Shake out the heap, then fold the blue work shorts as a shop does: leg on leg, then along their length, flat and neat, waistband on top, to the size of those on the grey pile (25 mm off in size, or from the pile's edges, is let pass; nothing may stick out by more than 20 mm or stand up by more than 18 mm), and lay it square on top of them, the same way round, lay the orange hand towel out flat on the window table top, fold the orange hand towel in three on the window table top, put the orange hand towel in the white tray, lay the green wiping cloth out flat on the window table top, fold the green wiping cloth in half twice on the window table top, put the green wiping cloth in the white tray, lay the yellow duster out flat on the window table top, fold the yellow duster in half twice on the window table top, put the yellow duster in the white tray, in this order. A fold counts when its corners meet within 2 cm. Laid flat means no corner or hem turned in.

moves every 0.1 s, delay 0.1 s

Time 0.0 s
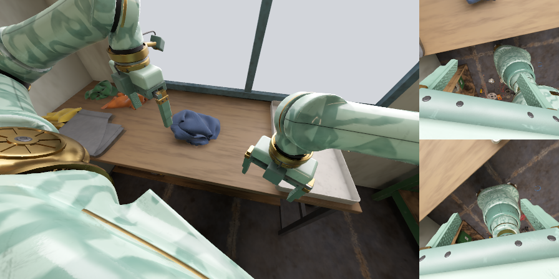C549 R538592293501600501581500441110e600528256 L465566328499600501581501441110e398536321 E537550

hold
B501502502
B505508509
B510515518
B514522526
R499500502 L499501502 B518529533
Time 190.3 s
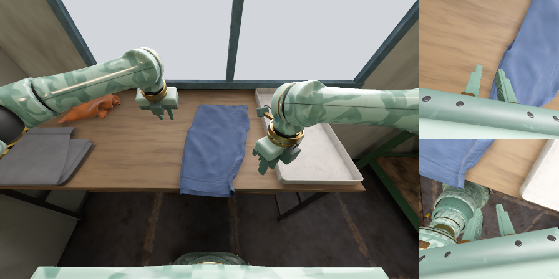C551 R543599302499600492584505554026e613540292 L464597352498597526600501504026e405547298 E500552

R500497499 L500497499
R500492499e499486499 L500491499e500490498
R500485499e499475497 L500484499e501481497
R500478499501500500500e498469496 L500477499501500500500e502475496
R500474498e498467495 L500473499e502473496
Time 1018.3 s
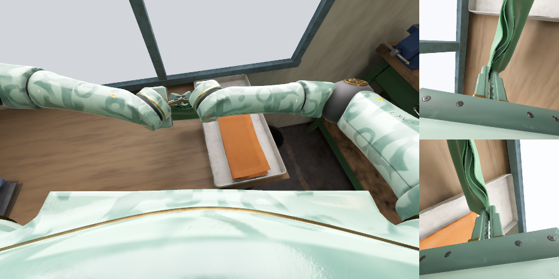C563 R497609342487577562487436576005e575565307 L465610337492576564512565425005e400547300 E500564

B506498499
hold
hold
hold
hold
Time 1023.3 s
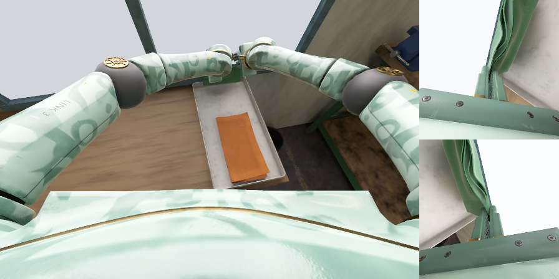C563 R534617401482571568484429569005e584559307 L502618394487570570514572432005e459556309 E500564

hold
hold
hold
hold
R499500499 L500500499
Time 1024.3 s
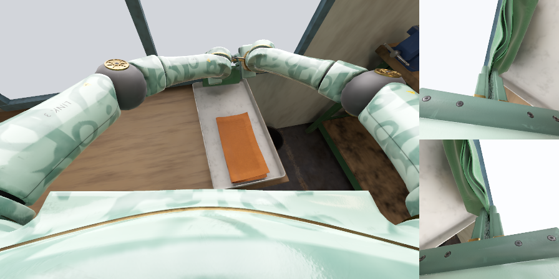C563 R534619400482571568484430569005e584560307 L502620394487570570514571432005e459557308 E500564

R500504497 L501504497
R500504496 L500504497
R499504496 L499504497
R499504497 L499505498
R499504497 L500505498501500500500
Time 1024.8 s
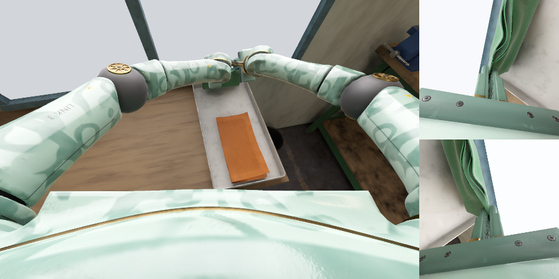C563 R534622399482570569484429569005e585562306 L502623392487569571514572432005e459558308 E500564

R500504496501500500500 L500504497
R501504496 L500504496
R501504496 L500504496
R502504496 L501504496
R502503496 L500503496
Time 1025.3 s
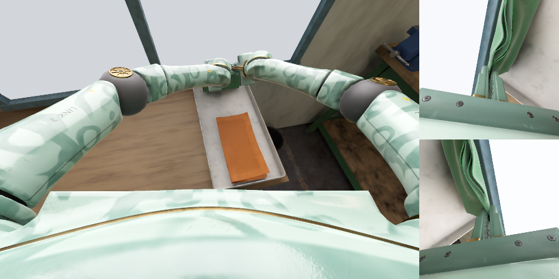C563 R534624397482570569484428568005e586563305 L502626391487569572514573433005e459560307 E500564

R501503496 L500503496
R501503496 L500504496
R501504496 L501504496
R501505495 L501504495
R501505495 L501504495
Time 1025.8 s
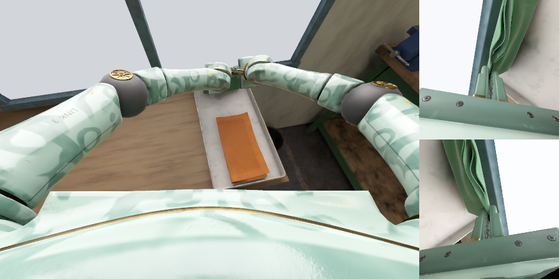C563 R535626395482570569484428568005e587565304 L502628389487569572514573433005e459561307 E500564

R500504495 L501504496
R500504495 L501504496
R501504495 L501504496
R501504495 L501504495
R500504496 L501504495
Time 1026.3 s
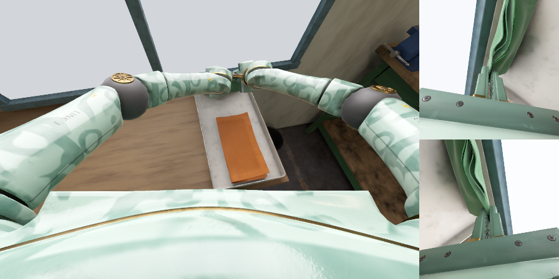C563 R535629393482570569484428568005e588567303 L503630387487569572514573433005e458563306 E500564

R500504496 L500505496e501499500
R500504496 L500505496
R500504496 L501504496
R500504496 L501504496
R500504496 L501504496
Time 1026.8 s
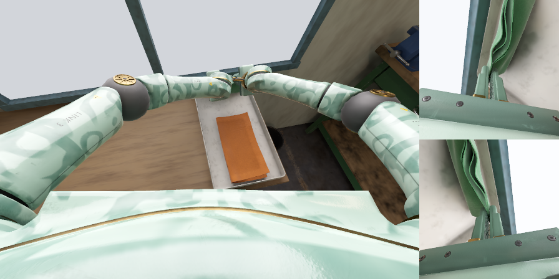C563 R535632391482570569484428568005e589568302 L503633385487569572514573433005e459563306 E500564

R500504496 L501504496
R500503496 L501504496
R501503496 L501503496
R501504496 L501503495
R501504496 L500503495
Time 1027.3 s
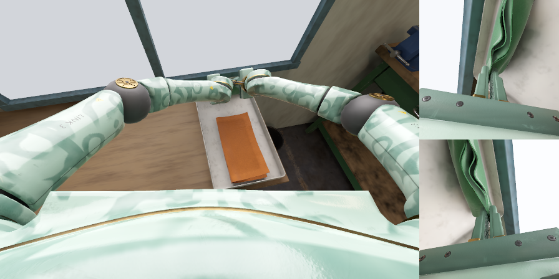C563 R535634389482570569484428568005e589570301 L504635383487569572514573433005e459564305 E500564

R501503496 L500503496
R501503495 L500504496
R501504495499500500500 L501504495499500500500
R501504496 L501504495
R501504496 L501504495
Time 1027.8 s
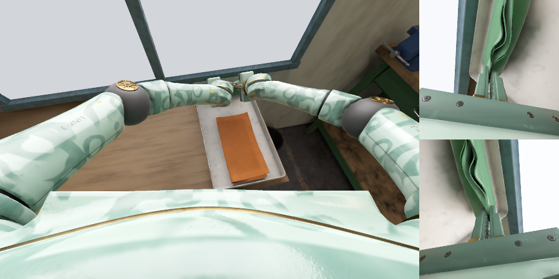C563 R536636387482570569484429568005e590571300 L504638381487569571514573432005e459566305 E500564

R501504495 L501504495
R501503495 L500503495
R501503496499500500500 L500503495
R501504496 L501504496499500500500
R501504496 L501504496
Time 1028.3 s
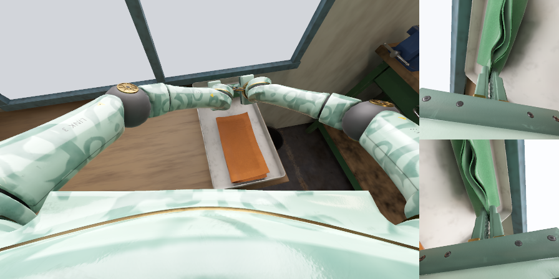C563 R536638385482571568484429569005e591572299 L504640378487569571514572432005e458567304 E500564

R501504495 L501503496
R501504495 L501503495
R500504496 L501504495
R500503496499500500500 L501504496499500499500
R501503496 L501503496
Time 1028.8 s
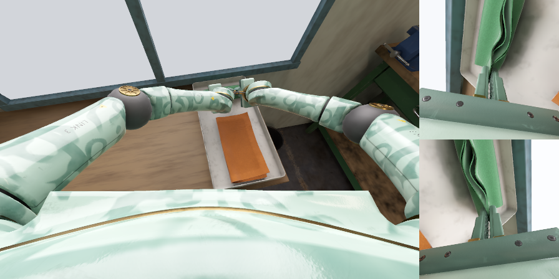C563 R537641383482571568485430569005e592573297 L505642376487570570514572432005e459568304 E500564

R501504496 L500503496
R500505495 L500504495
R500504495 L500504495
R501504495 L500503496499500500500
R501504496499500500500 L501503496
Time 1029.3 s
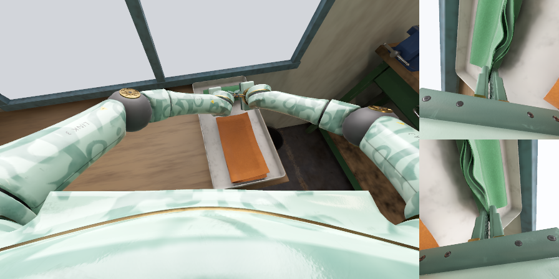C563 R537643381482572567485430570005e592575296 L505644374487570570514571431005e458570303 E500564

R501504496 L501504495
R501504496499500499500 L501504495
R501504495 L500503495499500500500
R501504495499500500500e501499500 L501503495
R501504495 L501504495
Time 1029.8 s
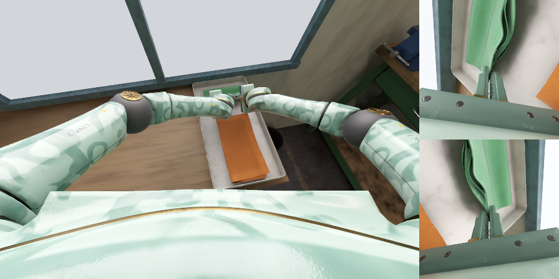C563 R538646378483573566484431571005e593575295 L505646372487571569514570430005e458571302 E500564

R501504496499500500500 L501504495499500500500
R501504495 L500503495
R501504496499500499500 L500503496499500499500
R500504496 L500504496
R500503496499500500500 L501504495499500500500
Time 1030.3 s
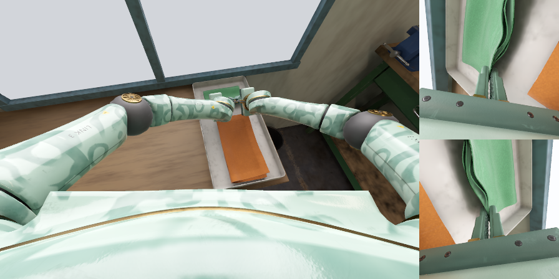C563 R539648376483574565484432572005e593576295 L506649370488573568515569429005e458572302 E500564

R500502496 L501503496
R500501497499500500500 L500501498499500500500
L500500499
hold
hold
